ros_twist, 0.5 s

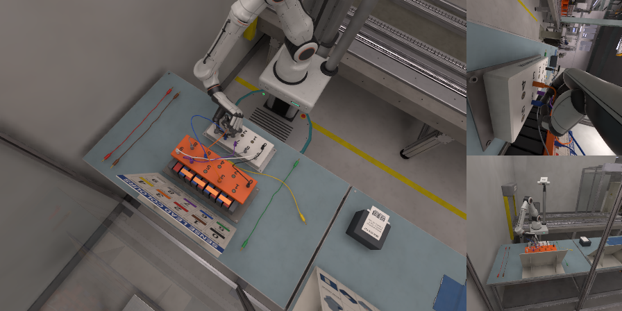R 539 -70 77, 80 29 -52, -31 95 5, 0, tips 22 54 153, 27 75 156, 9 63 91, -14 60 81, -31 60 73. Base. Camera 943 160 1113, -32 -14 -94, -53 85 5

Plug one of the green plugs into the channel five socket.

twist: {linear: {x: 0.000, y: 0.000, z: 0.003}, angular: {x: 0.00, y: 0.00, z: 0.00}}
gripper: {position: 0.013}
thumb: {thumb_x: -0.002, thumb_y: -0.033, thumb_z: 0.008}
index: {index_x: -0.006, index_y: 0.035, index_z: 0.008}
middle: {middle_x: 0.000, middle_y: 0.001, middle_z: 0.020}
ring: {ring_x: 0.000, ring_y: -0.005, ring_z: 0.022}
little: {little_x: 0.002, little_y: -0.008, little_z: 0.018}
cmd_vel: {linear: {x: 0.000, y: 0.000}, angular: {z: 0.000}}
